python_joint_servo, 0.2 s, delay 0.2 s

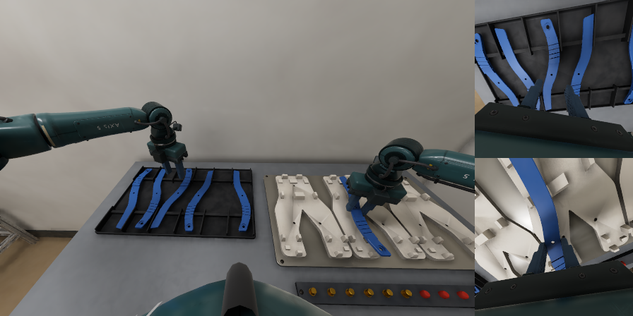R joints 97 74 -107 110 -92 80 -125, 404 -362 941, 0 0 -100, -32 -95 0, 29. L joints 99 41 -104 88 -84 83 -157, 515 223 982, 0 1 -100, -38 -93 -1, 45. Torso joints 422. Base. Camera 115 1 1363, 79 1 -62, 1 -100 0
right.servo_j([1.686, 1.287, -1.863, 1.922, -1.599, 1.391, -2.180])
right.gripper.move(0.029)
left.servo_j([1.721, 0.721, -1.816, 1.540, -1.458, 1.441, -2.733])
left.gripper.move(0.045)
torso.move(0.422)
base.move(0.000, 0.000, 0.000)

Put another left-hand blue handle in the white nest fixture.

right.gripper.move(0.012)
left.servo_j([1.623, 0.719, -1.845, 1.523, -1.524, 1.345, -2.725])
